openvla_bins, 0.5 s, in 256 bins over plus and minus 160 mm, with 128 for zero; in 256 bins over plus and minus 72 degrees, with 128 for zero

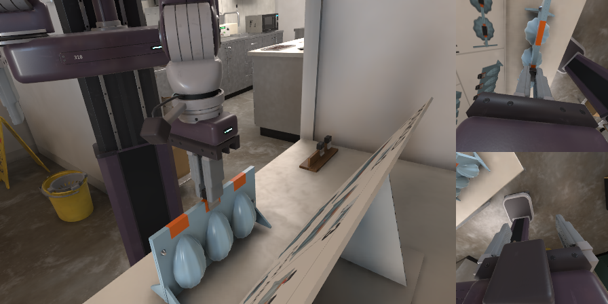R -336 -38 369, 7 89 44, -88 27 -39, 94. L -29 57 443, 7 90 44, -77 -23 60, 13. Base. Camera 388, -7 -90 -44

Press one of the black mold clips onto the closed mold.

128 128 128 128 128 128 255 128 131 129 128 128 128 75 128 128 128
